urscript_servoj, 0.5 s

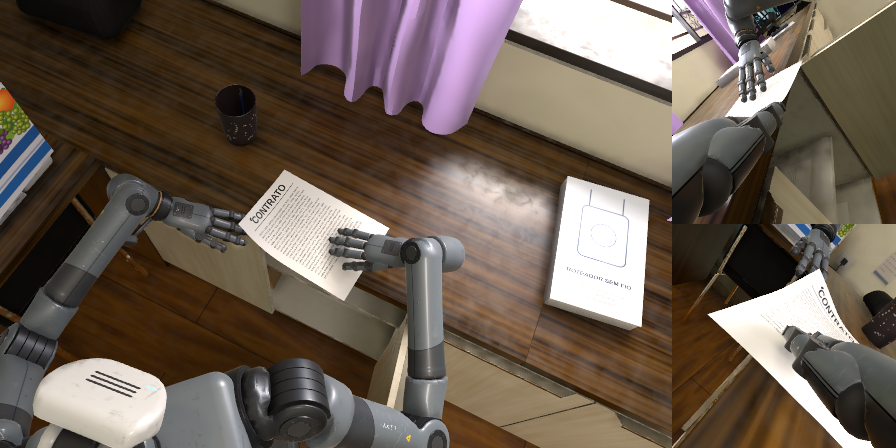R joints -31 40 43 118 94 -86 -61, 325 -484 736, 12 6 -99, 65 75 13, 29, tips 58 103 74, 33 143 96, 6 154 100, -22 144 97. L joints 50 12 -41 81 85 -80 -53, 496 -143 747, -12 -19 -97, 36 91 -22, 24, tips 58 -103 74, 33 -138 102, 6 -150 106, -22 -144 97. Torso joints 491. Camera -48 -201 1883, 39 -19 -90, -33 -94 5
servoj([-0.5481, 0.7025, 0.7438, 2.0621, 1.6333, -1.5041, -1.0710]) # right
rq_move(178) # right
set_thumb([0.058, 0.103, 0.074]) # right
set_index([0.033, 0.143, 0.096]) # right
set_middle([0.006, 0.154, 0.100]) # right
set_ring([-0.022, 0.144, 0.097]) # right
servoj([0.8812, 0.2035, -0.7144, 1.4131, 1.4914, -1.3878, -0.9254]) # left
rq_move(191) # left
set_thumb([0.058, -0.103, 0.074]) # left
set_index([0.033, -0.138, 0.102]) # left
set_middle([0.006, -0.150, 0.106]) # left
set_ring([-0.022, -0.144, 0.097]) # left
set_torso([0.491])

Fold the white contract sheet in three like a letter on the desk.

servoj([-0.5501, 0.7198, 0.7186, 2.0632, 1.5990, -1.5038, -1.0538]) # right
rq_move(218) # right
set_index([0.034, 0.142, 0.097]) # right
set_middle([0.006, 0.139, 0.115]) # right
servoj([1.1438, 0.0103, -0.7211, 0.8989, 1.5981, -1.2741, -1.1874]) # left
rq_move(190) # left
set_thumb([0.058, -0.103, 0.073]) # left
set_index([0.033, -0.139, 0.100]) # left
set_middle([0.006, -0.153, 0.102]) # left
set_ring([-0.022, -0.144, 0.096]) # left
